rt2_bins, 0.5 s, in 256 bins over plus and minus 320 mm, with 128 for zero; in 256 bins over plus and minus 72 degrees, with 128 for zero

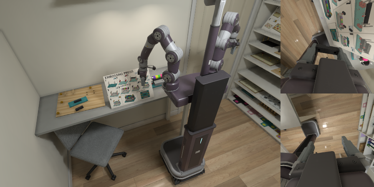R 230 -472 329, 0 0 -100, 0 -100 0, 94. L 266 328 228, 0 0 -100, 87 -50 0, 71. Base. Camera -846 706 1094, 73 -22 -65, -33 -94 -5

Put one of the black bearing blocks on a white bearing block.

0 128 128 128 128 128 128 0 128 128 128 128 128 128 89 128 77 128
